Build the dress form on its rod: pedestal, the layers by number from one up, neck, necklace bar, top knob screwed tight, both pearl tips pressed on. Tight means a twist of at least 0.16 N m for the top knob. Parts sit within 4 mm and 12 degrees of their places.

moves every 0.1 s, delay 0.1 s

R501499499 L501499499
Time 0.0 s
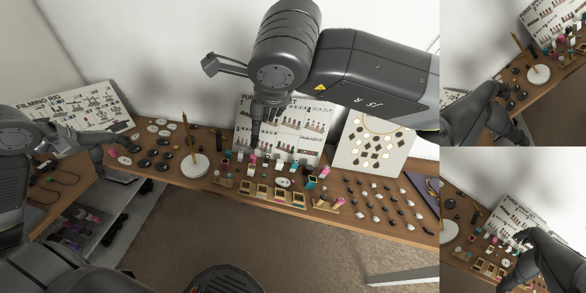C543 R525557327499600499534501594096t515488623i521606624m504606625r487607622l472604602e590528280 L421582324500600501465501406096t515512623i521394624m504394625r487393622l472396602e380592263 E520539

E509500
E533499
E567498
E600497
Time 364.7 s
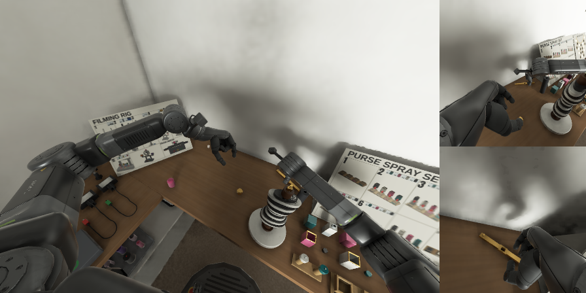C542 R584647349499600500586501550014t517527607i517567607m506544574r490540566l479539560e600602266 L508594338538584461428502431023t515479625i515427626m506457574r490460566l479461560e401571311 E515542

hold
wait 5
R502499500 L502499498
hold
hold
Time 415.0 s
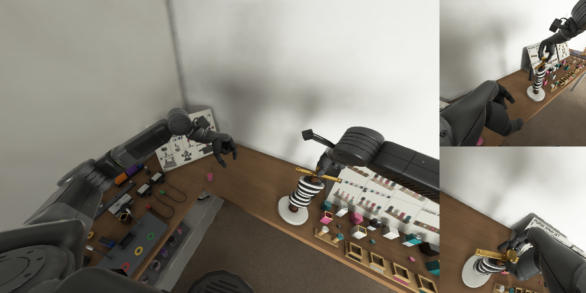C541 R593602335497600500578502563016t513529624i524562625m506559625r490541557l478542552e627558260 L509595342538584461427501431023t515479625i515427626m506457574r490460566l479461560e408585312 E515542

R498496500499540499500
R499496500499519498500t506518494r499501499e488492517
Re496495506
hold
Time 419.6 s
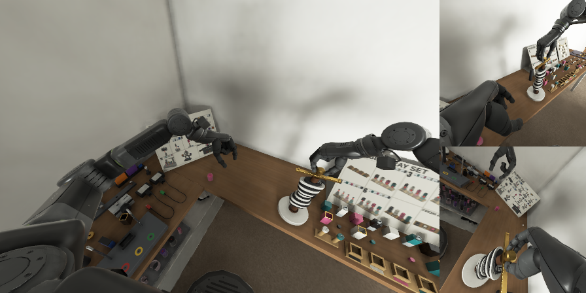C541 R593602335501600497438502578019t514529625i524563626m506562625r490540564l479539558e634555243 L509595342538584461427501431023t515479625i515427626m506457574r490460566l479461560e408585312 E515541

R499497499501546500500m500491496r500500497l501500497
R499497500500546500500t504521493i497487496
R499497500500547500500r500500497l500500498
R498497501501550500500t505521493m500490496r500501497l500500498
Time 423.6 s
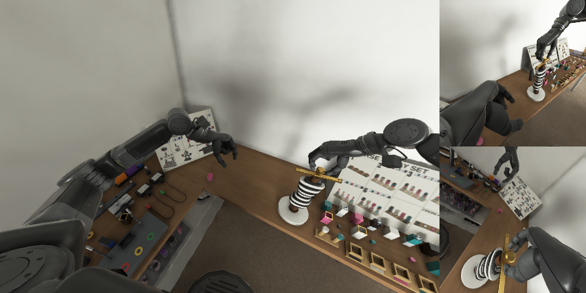C541 R592600335499600498422501562034t515522624i524571625m506571625r491540565l479539559e633553247 L509595342538584461427501431023t515479625i515427626m506457574r490460566l479461560e408585312 E515542

hold
R500499500
Rt500503500i500496500m500496500
Rt500504500i500495500m500495500
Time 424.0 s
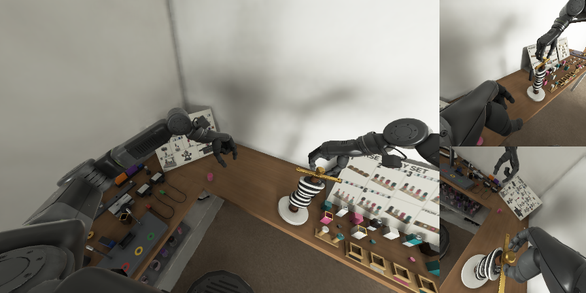C541 R593600335500600498422501562030t515524624i524569626m506569625r491540565l479539559e633553248 L509595342538584461427501431023t515479625i515427626m506457574r490460566l479461560e408585312 E515542

R499499499500501499500t500504500i500495500m500495500
Rt500504500i500494500m500495500
Ri500494500m500495500
R500499499500501500500t500499500i500499500m500495500
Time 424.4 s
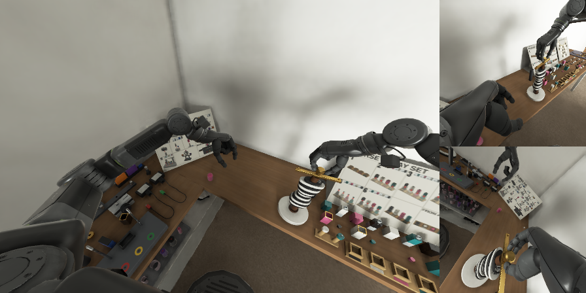C541 R593600335500600498422502563023t515527624i524565626m506564626r491540565l479539559e633553248 L509595342538584461427501431023t515479625i515427626m506457574r490460566l479461560e409585312 E515542

Rt500504499i499496499m500498499
R500500498500502500500t501512497i499493498m500496498r499501498l500501498
R500500498500507500500t501518495i499490497m500493496r500500497l501500497
R500499499500522500500t501514497i499492498m500495498r500500497l501500497
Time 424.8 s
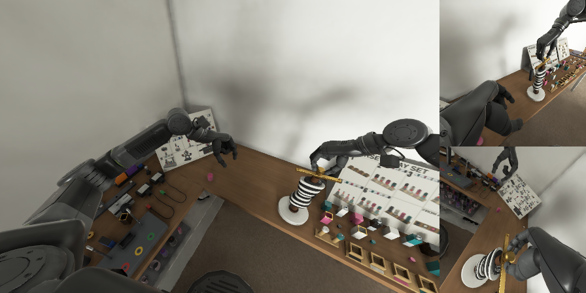C541 R593600335500600498425501566020t515528624i524563626m506563625r490540564l479539557e633553247 L509595342538584461427501431023t515479625i515427626m506457574r490460566l479461560e409585312 E515542

R500499499500537500500i499492498m500494498r500500497l501501498
R500499499501544500500t502513497r500500497l500500498
R499499499501545500500t503515496i498490497m499493497r500500497l500500498
R499500499500545500500t503517495i498489496m499491496r500500497l500500498
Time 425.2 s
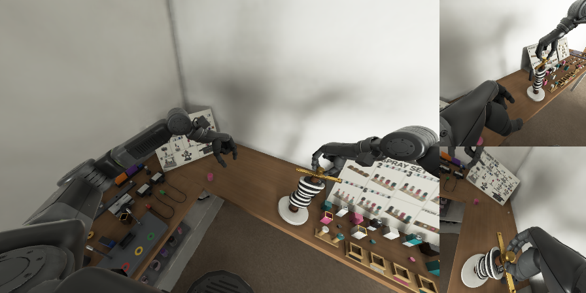C541 R593600335499600498470501595020t514528624i525564626m506563625r490540560l479539555e635551242 L509595342538584461427502431023t515479625i515427626m506457574r490460566l479461560e409585313 E515542

R499500499500547500500t504519494i498488496m499490496r500501497l500501498
R499500499500549500500l500501498
R499499499500552500500
R498499500500555500500r499501499l500501499
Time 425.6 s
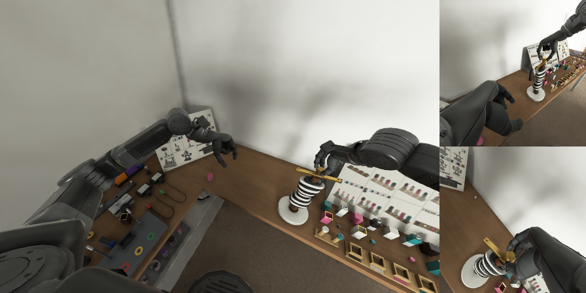C541 R593600335498600499535501594019t515528624i525563626m506562625r490541557l479540552e633550248 L509595342538584461427501431023t515479625i515427626m506457574r490460566l479461560e409585313 E515542

R498499500499558500500
R498499500499559499500
R498499500499558499500m500492497r500501499l500501499e471497546
R498499500499557499500e467483544
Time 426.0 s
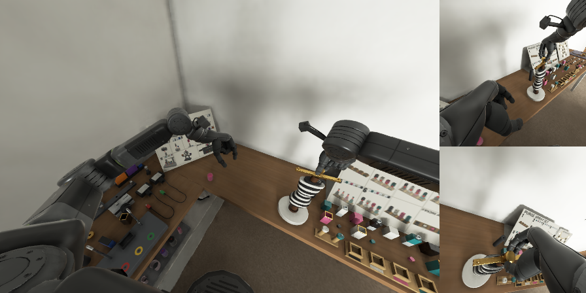C541 R593600335498600501591502542019t514528624i525562625m506562625r490542557l478542551e624550266 L509595342538584461427501431023t515479625i515427626m506457574r490460566l479461560e409585313 E515541

R498499499499558500500e465471539
R499499499499556500500e464464533
R499499500499540500500
R499498500500519500500e486489511
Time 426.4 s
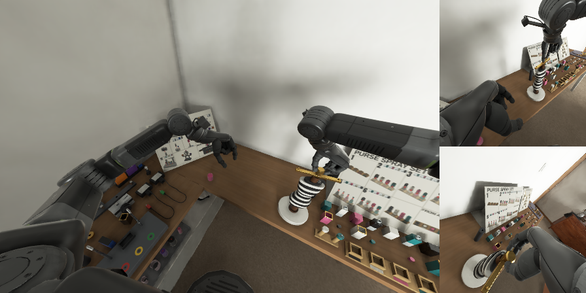C541 R593600335499600502596501472019t514528624i525562625m506562625r490542556l478542551e612539278 L510595342538584461427501431023t515479625i515427626m506457574r490460566l479461560e409585312 E515542

hold
hold
hold
Rt505520494i497489496r500501500
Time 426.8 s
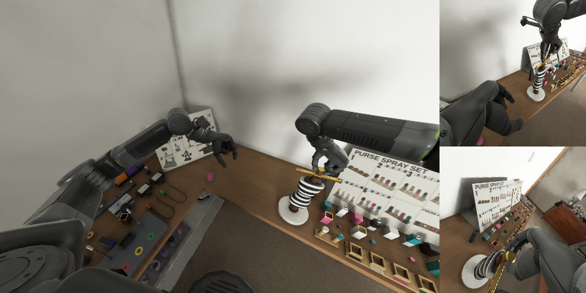C541 R593600335500600502595501468019t514528624i525562625m506562625r490542556l478542551e611538279 L509595342538584461427502431023t515479625i515427626m506457574r490460566l479461560e409585312 E515542

Rt503512497i498494498m500495498
Rt500502500i500499500m500499500r500499500e498496501
R499499500499499501500t500499500i501500500m500501500r500499500
R499500499499498501500t500499500i500501500m500501500
